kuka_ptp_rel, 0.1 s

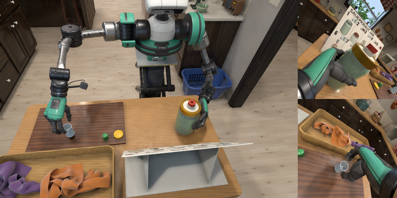R joints 117 76 -108 82 -101 57 -153, 579 -509 109, 0 0 -100, 96 -29 0, 48, tips 15 16 124, 24 78 125, 6 78 125, -10 40 66, -22 39 60. L joints 23 29 -23 109 46 -29 71, 583 49 90, 28 -94 -20, -96 -28 -1, 93, tips 15 8 124, 21 -100 126, 4 -99 126, -13 -98 123, -28 -94 107. Torso joints 234. Base. Camera 1069 -250 760, -67 14 -73, 15 99 5

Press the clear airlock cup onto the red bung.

R: PTP_REL {A1 -1.16, A2 -0.15, A3 -0.29, A4 -0.10, A5 -0.34, A6 -1.37, A7 0.52}
R: GRIP(47.3)
L: GRIP(78.0)
